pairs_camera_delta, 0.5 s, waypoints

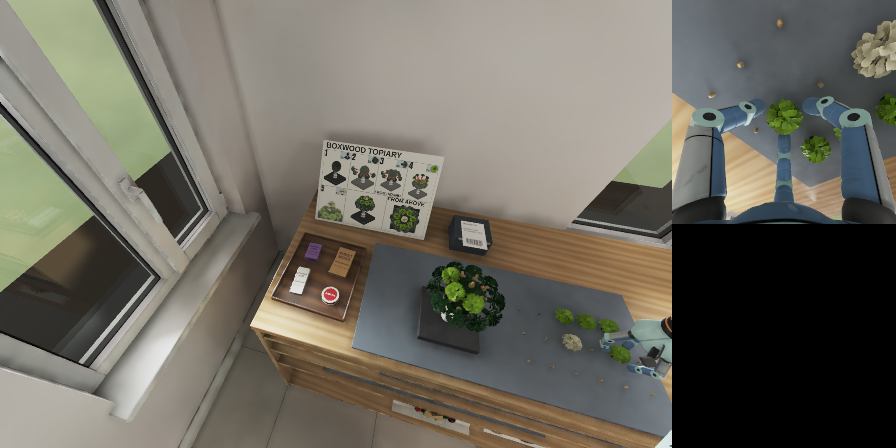R 745 336 706, -1 67 74, -9 -74 66, 50, tips 0 -33 146, 29 16 147, -28 17 146. Base. Head 15 48. Camera 1570, 0 -67 -74

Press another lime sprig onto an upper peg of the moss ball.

position x=+0 y=+3 z=+4 rotation rx=+0.1 ry=+0.1 rz=-0.1 grip=-9 thumb thumb_x=+0 thumb_y=+4 thumb_z=+0 index index_x=-5 index_y=-3 index_z=+0 middle middle_x=+4 middle_y=-2 middle_z=+0 | base forward=+0 left=+0 turn_left=+0.0
